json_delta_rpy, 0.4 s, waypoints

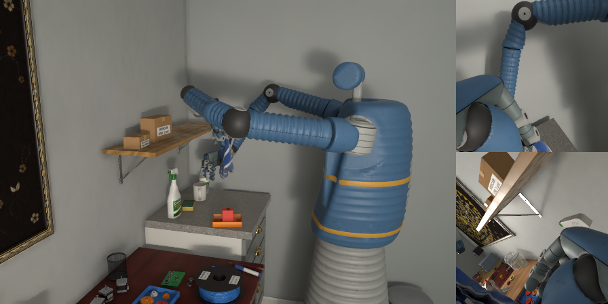R 679 -92 1136, -50 83 -26, 86 51 -2, 43, tips 27 42 197, 37 109 199, 7 112 199, -22 111 193. L 628 0 1308, -22 -17 -96, 9 98 -20, 0, tips 25 -64 198, 38 -84 201, 7 -81 199, -22 -81 194. Camera 128 1709 1637, 26 -94 -21, -96 -27 0

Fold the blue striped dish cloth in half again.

{"right": {"position": {"x": -0.9, "y": 4.4, "z": 0.0}, "rotation": {"roll": -3.1, "pitch": 4.0, "yaw": 4.4}, "grip": 0.27, "thumb": {"thumb_x": 0.1, "thumb_y": -1.3, "thumb_z": 0.8}, "index": {"index_x": 0.0, "index_y": 0.4, "index_z": 0.2}, "middle": {"middle_x": -0.3, "middle_y": -2.2, "middle_z": 0.0}, "ring": {"ring_x": 0.0, "ring_y": -0.2, "ring_z": 0.0}}, "left": {"position": {"x": 0.0, "y": 0.1, "z": 0.1}, "thumb": {"thumb_x": 5.0, "thumb_y": -27.1, "thumb_z": -10.5}, "index": {"index_x": -1.8, "index_y": 19.4, "index_z": -7.0}, "middle": {"middle_x": 0.6, "middle_y": 4.6, "middle_z": -2.2}, "ring": {"ring_x": 0.0, "ring_y": 0.1, "ring_z": 0.0}}}
